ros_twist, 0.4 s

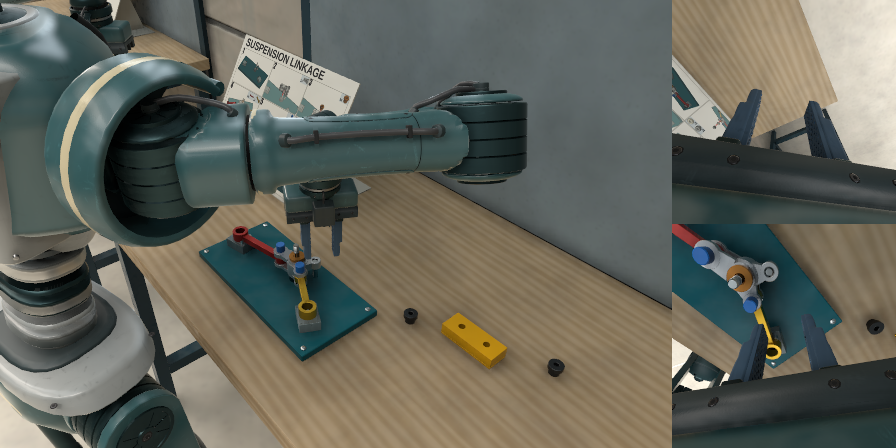R 340 -185 114, 0 0 -100, 73 -69 0, 36. L 329 313 278, 0 0 -100, -57 82 0, 46. Base. Camera -222 -638 687, 65 49 -59, 60 -80 -1

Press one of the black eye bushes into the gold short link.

right_twist: {linear: {x: 0.054, y: -0.175, z: -0.012}, angular: {x: 0.01, y: 0.00, z: -0.43}}
right_gripper: {position: 0.036}
left_twist: {linear: {x: 0.000, y: 0.000, z: 0.000}, angular: {x: 0.00, y: 0.00, z: 0.00}}
left_gripper: {position: 0.046}
cmd_vel: {linear: {x: 0.000, y: 0.000}, angular: {z: 0.000}}
